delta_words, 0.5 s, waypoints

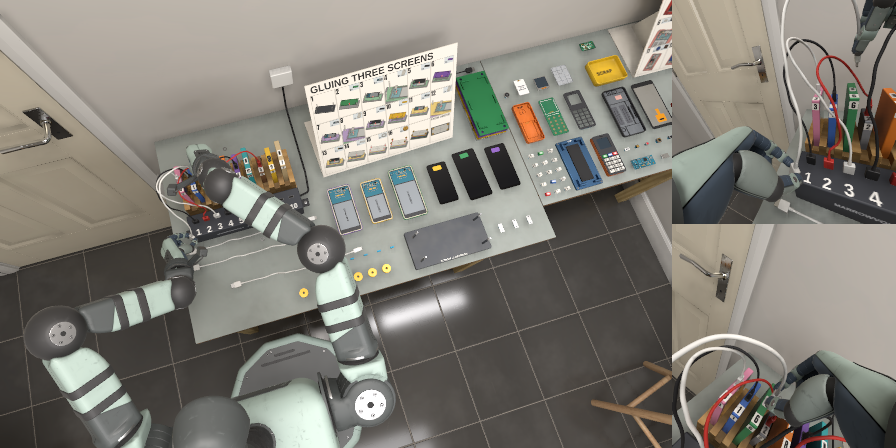R -322 1012 410, -32 94 -8, -28 -2 96, 2, tips 13 28 104, 13 48 105, 5 38 53, -8 36 47. L -352 1128 266, 29 79 54, 88 0 -48, 4, tips 12 -28 104, 14 -51 106, 5 -38 52, -8 -36 47. Base. Camera 1253, 2 96 26, 100 -2 0

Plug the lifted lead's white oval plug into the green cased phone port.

R down 32 tipaway 0 close 2t501508497i502491497m500500500r500500500 L right 1 cw 1 close 4t501490497i500510497r500500500 B500500500
